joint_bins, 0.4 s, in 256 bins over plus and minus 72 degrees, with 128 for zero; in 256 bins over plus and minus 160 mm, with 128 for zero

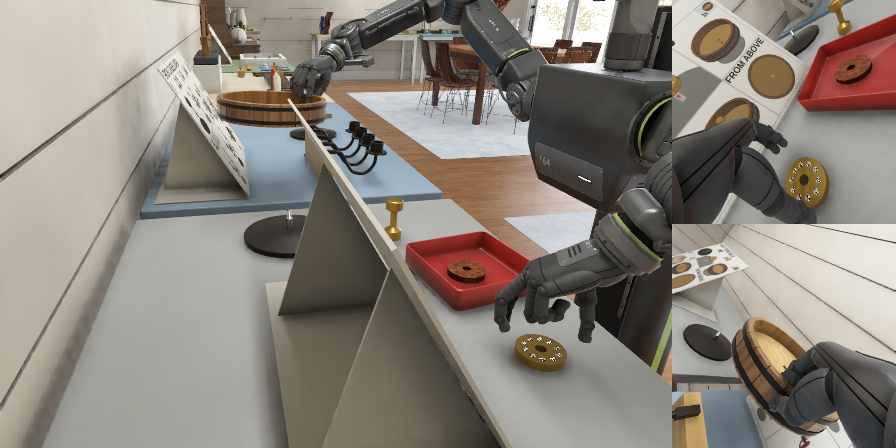R joints -19 136 -1 95 31 35 87, 562 -312 182, 33 29 -90, 67 60 43, 4, tips 13 31 104, 18 48 106, 2 48 105, -10 48 101, -23 55 91. L joints 109 97 -104 120 96 -59 -9, 421 372 43, 0 0 -100, -86 50 0, 72, tips 13 3 105, 20 -81 106, 5 -81 106, -8 -34 56, -18 -33 50. Torso joints 540. Base. Camera 758 753 366, -22 -89 -41, -97 23 1

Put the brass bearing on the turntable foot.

128 128 128 128 128 128 128 0 128 128 128 128 128 128 128 128 128 128 128 128 128 128 128 131 128 125 128 128 128 127 228 128 128 128 128 128 128 128 128 128 128 128 128 128 128 128 126 128 128 128
